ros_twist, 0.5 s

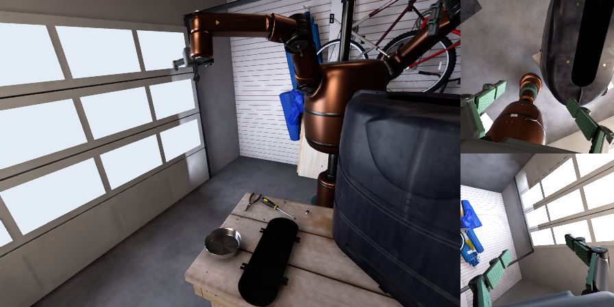R 66 -814 1656, -97 -13 -20, 14 -99 -2, 126. L 510 -15 1672, 0 0 -100, 0 -100 0, 138. Camera 1146 -848 1656, -91 14 -38, 19 98 -10

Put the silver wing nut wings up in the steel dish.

right_twist: {linear: {x: 0.004, y: -0.165, z: -0.128}, angular: {x: -0.06, y: 0.15, z: 0.63}}
right_gripper: {position: 0.121}
left_twist: {linear: {x: 0.000, y: 0.000, z: 0.000}, angular: {x: 0.00, y: 0.00, z: 0.00}}
left_gripper: {position: 0.138}
